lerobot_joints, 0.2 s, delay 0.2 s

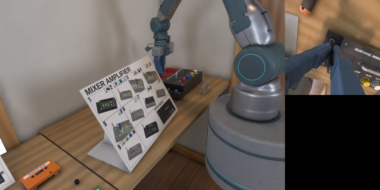R joints 17 26 111 0 43 155, 509 -144 935, 0 0 -100, 13 -99 0, 6. Torso joints 160. Base. Camera -46 691 1282, 58 -69 -43, -78 -62 -7
{"j1.pos": 16.8, "j2.pos": 26.1, "j3.pos": 111.1, "j4.pos": 0.2, "j5.pos": 42.8, "j6.pos": 155.3, "grip.pos": 7, "t1.pos": 159.8, "forward.pos": 0.0, "left.pos": 0.0, "turn_left.pos": 0.0}

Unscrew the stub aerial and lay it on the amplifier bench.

{"j1.pos": 16.4, "j2.pos": 26.2, "j3.pos": 110.8, "j4.pos": -0.4, "j5.pos": 42.8, "j6.pos": 134.8, "grip.pos": 0, "t1.pos": 159.8, "forward.pos": 0.0, "left.pos": 0.1, "turn_left.pos": 0.0}
